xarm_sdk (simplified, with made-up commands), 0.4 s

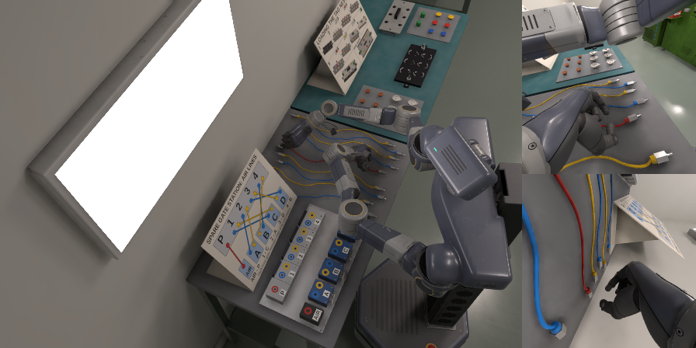R 607 -426 52, 80 -17 -58, 22 98 2, 9, tips 15 30 125, 16 63 126, 6 44 75, -10 40 66, -21 39 60. L 257 -344 37, -46 11 -88, 23 97 0, 8, tips 17 -30 106, 18 -63 108, 6 -44 74, -10 -40 66, -22 -39 60. Base. Camera 369 759 1633, 16 -53 -83, -98 -14 -11
right.set_servo_cartesian([607.1, -426.4, 52.4, 178.3, 54.8, 166.0])
right.set_gripper_position(77)
right.move_thumb(15.0, 30.0, 124.6)
right.move_index(15.6, 63.5, 125.8)
right.move_middle(6.1, 43.8, 74.6)
right.move_ring(-9.7, 40.1, 65.9)
right.move_little(-21.2, 39.1, 59.9)
left.set_servo_cartesian([257.4, -344.5, 36.8, -179.8, -28.2, 166.7])
left.set_gripper_position(73)
left.move_thumb(17.3, -30.2, 106.0)
left.move_index(17.7, -63.2, 107.8)
left.move_middle(6.4, -43.8, 74.2)
left.move_ring(-9.9, -40.0, 66.1)
left.move_little(-21.5, -39.1, 59.6)
base.move(0.0, 0.0, 0.0)

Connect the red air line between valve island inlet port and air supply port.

right.set_servo_cartesian([605.4, -426.6, 38.2, 178.2, 54.8, 166.0])
right.set_gripper_position(80)
right.move_thumb(14.6, 29.8, 124.7)
right.move_index(15.4, 63.4, 125.8)
right.move_little(-21.0, 39.1, 60.0)
left.set_servo_cartesian([257.4, -344.6, 36.9, -179.8, -28.2, 166.6])
left.move_thumb(17.2, -30.1, 106.0)
left.move_index(18.0, -63.5, 107.6)
left.move_middle(6.3, -43.4, 73.9)
left.move_ring(-9.9, -40.1, 66.1)
left.move_little(-21.3, -39.1, 59.7)
base.move(-0.2, -0.1, 0.0)
